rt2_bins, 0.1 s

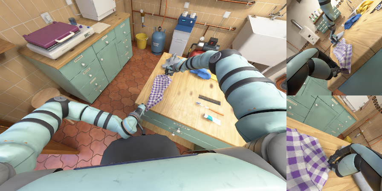R 649 -272 837, 3 1 -100, 95 30 3, 0, tips 13 41 101, 22 45 104, 3 47 104. L 343 -40 859, 36 -21 -91, -78 46 -42, 0, tips 14 -42 102, 16 -46 105, 4 -37 101. Base. Head -6 54. Camera 98 -8 1424, 53 -6 -85, -10 -100 1

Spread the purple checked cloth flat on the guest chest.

0 127 127 131 128 128 128 255 128 128 128 128 129 129 128 128 128 128 128 128 128 128 128 255 128 128 128 128 128 128 128 128 128 128 128 128 128 128
